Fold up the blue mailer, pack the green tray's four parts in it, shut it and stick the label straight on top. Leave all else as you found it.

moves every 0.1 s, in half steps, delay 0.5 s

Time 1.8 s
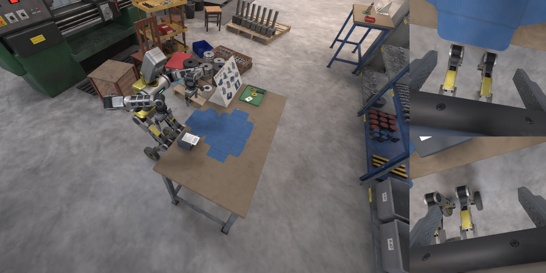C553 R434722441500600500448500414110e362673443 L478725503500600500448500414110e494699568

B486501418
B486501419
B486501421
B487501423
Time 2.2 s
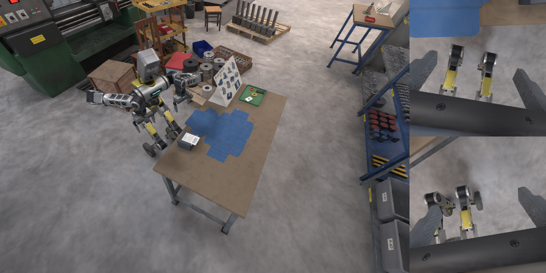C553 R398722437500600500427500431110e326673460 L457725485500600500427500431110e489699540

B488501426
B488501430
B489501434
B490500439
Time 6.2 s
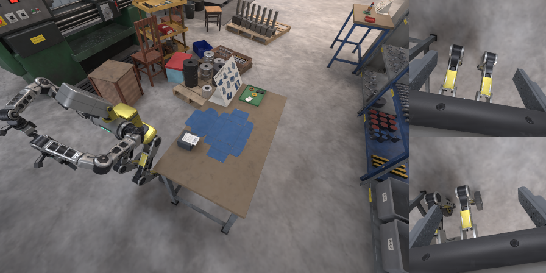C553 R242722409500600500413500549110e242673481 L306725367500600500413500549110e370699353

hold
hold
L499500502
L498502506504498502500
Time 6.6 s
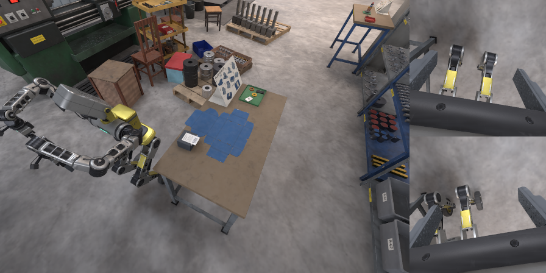C553 R240721408500600500413500550110e241673480 L304725365500600500413500550110e368699351

L493504512506494502500
L490506519508490506500e503500499
L485508526512486507500e504496500
L482508532517482507500e506496501
L481508540521480507500e504498500
L478506547525476508500e505500498
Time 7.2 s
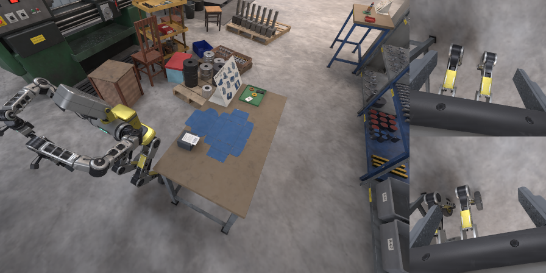C553 R240721408500600500413500550110e241673480 L303725366500600501413499549110e368699351

L477504553529470508500e508500497
L475504559535464504500e510500498
L473498563540460502500e507498499
L474494567546458500500e508500497
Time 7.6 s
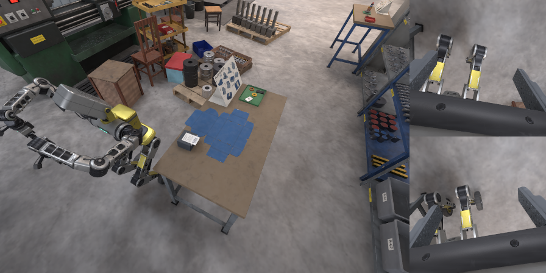C553 R240721408500600500413500550110e241673480 L300727371494599510409491540110e369699351

L472488571550452495500e510500498
L468480569557448489500e510500498
L466474564561444485500e510500498
L466468559566440478500e512500497
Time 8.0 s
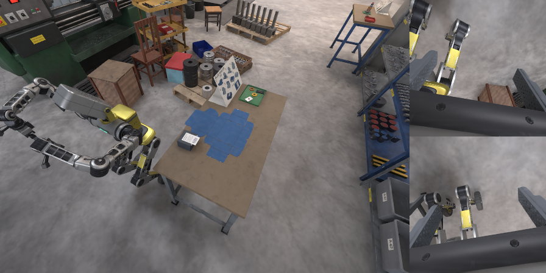C553 R240721408500600500413500550110e241673480 L295728383485595529403480515110e370699350

L461462551573436472500e512500497
L458458538578434466500e512500497
L453454523582434461500e512500497
L448448504587432459500e514498497
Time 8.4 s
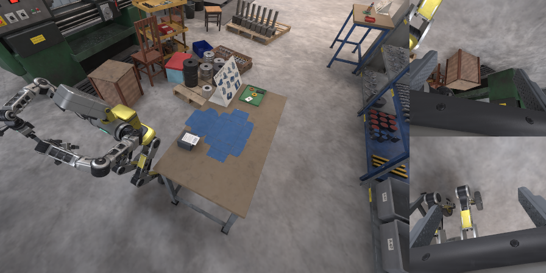C553 R240721408500600500413500550110e241673480 L288726398473579554405487472110e371698350

L445440481593432461500e519496497
L443428454592432468500e520494498
L444418426592434474500e524492499
L454414404591434480500e526490500
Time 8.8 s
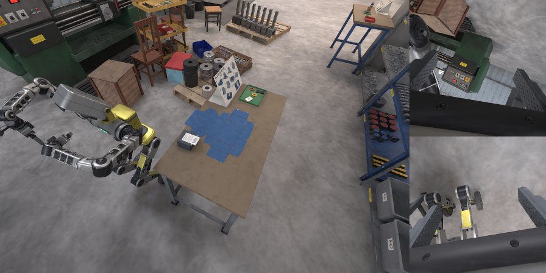C553 R240721408500600500413500550110e241673480 L279717410452548574436539434110e374698349

L464420385588432483500
L481434372585432484500
L496458368585434484500e530492502
L510484369583436483500e526496500
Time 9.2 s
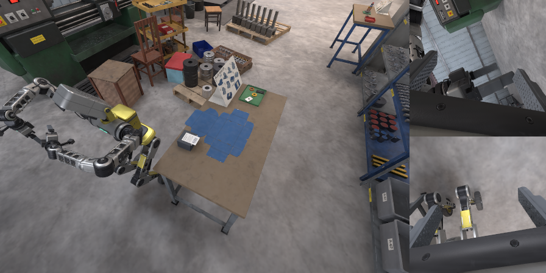C553 R240721408500600500413500550110e241673480 L268704405428518567479586454110e377697349

L527508377580440480500e530492502
L543526390579442477500e529490504
L555546406576442476500
L564558427573444472500
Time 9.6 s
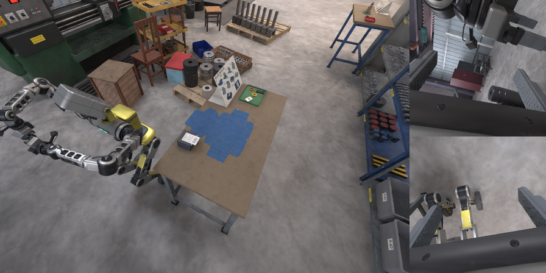C553 R240721408500600500413500550110e241673480 L260688381404497527502599516110e383693350

L570568447571448471500
L578576466569450471500
L582580485565452469500
L584580501562454468500
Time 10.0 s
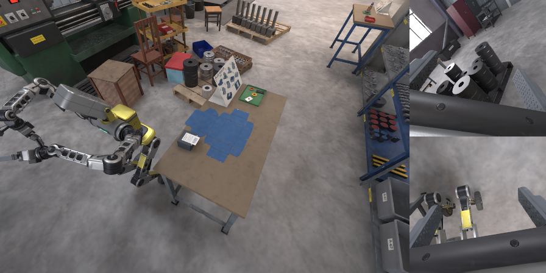C553 R240721408500600500413500550110e241673480 L267690351404514477491565576110e391691350

L585576515558456466500
L586568523554456466500
L583558529546458468500
L577548533540464467500e507490505
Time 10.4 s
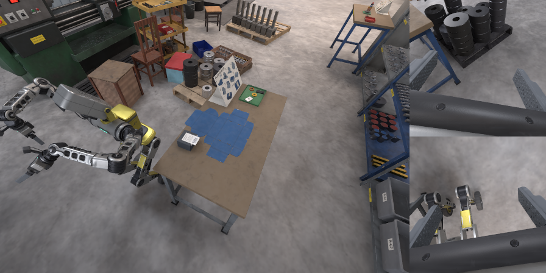C553 R240721408500600500413500550110e241673480 L281703341421546460470527591110e395690351

L572538535535468469500
L567528533530470471500
L559520530524476473500
L549512527521480476500
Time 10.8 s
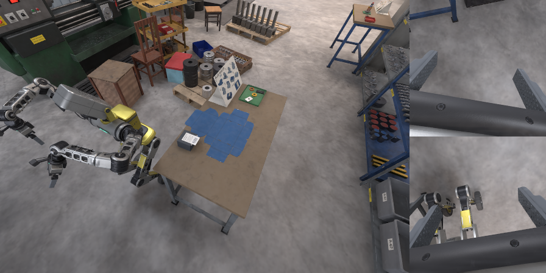C553 R240721408500600500413500550110e241673480 L300720344449579466442498581110e398690352

L540508524517484481500
L532504518511488485500
L523502512507492490500
L512502507505496493500
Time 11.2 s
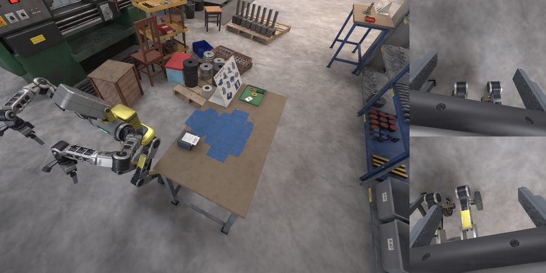C553 R240721408500600500413500550110e241673480 L317728352477595480422494562110e400688353

hold
hold
L500500500
hold
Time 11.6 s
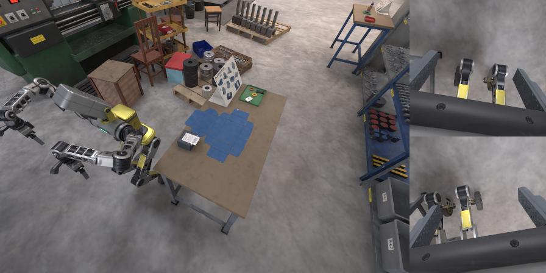C553 R240721408500600500413500550110e241673480 L326730357493599490414499551110e401688353

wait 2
R503498499497504497500
R506498496493506495500
R509496495489510491500e502502516
R511494494486514487500e506500522
R515490491483518484500e504502526
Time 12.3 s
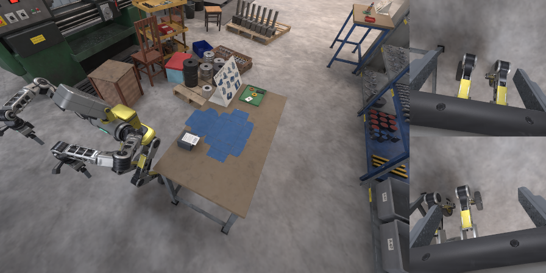C553 R240721408500600500413500550110e241673480 L328731358496600493413500550110e401688353

R516488487478522480500e502506531
R520482484475524476500e502508536
R522476483472528473500e503510538
R522468479470532468500e504512543
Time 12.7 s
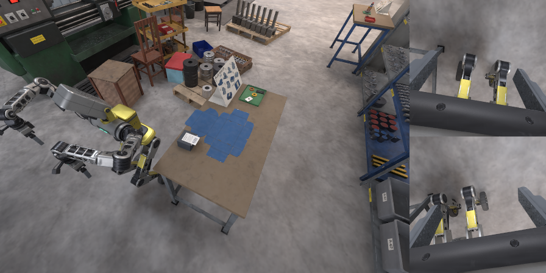C553 R242721407504600495416506554110e241673482 L328731358496600492413500550110e401688353

R523460477467534460500e503516545
R521450476465538455500e501522548
R516440477465540450500e501526548
R511432479465540444500e501530548
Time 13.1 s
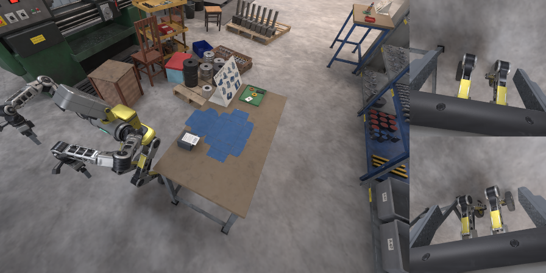C553 R245718405517596478428527564110e241674488 L328731358496600492413500550110e401688353

R505422483464540437500e501534548
R497414488464540430500e499538548
R488410493466538427500e496544544
R480410500466534422500e496548540
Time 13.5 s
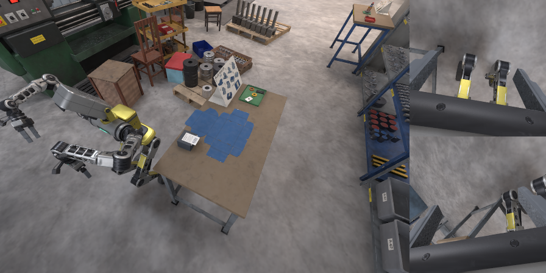C553 R250709400533580449459560568110e242678498 L328731358496600493413500550110e401688353

R473412508468530417500e496550535
R468418515471526416500e494552530
R464428519475520415500e492552525
R460440522478514414500e490554519
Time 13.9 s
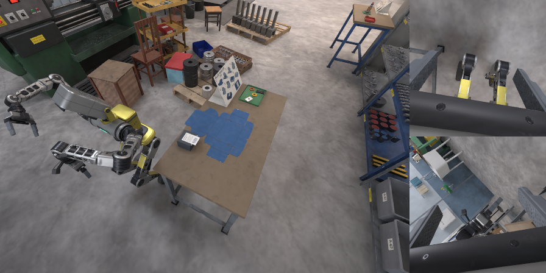C553 R251692396542543420515584553110e242685509 L328730358496600493413500550110e401688353

R458452521479510413500e488554512
R460468518483506412500
R464484513487500412500
R470498505491496414500
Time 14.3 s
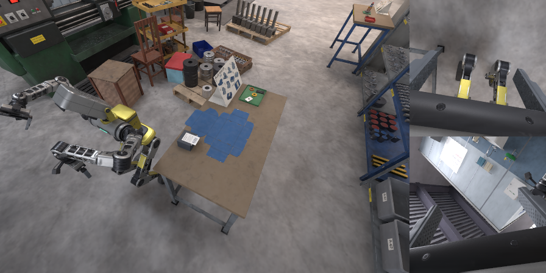C553 R245671398531493405578559521110e241698518 L328731358496600493413500550110e401688353

R476512496497492414500
R480526485503488412500
R485540474508486410500e472534469
R492554462515484409500e466532457
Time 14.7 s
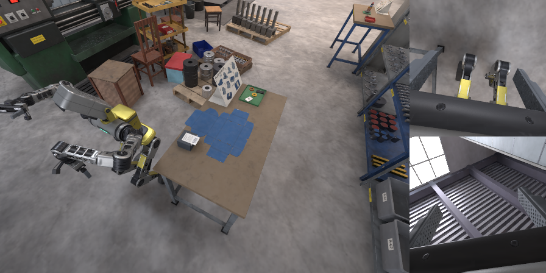C553 R237662402513467406599506511110e239707520 L328731358496600493413500550110e401688353

R505566452522484407500e466522453
R520580443530484409500
R534588441538484412500e468506437
R549592447544486417500e471494435 Le500496500
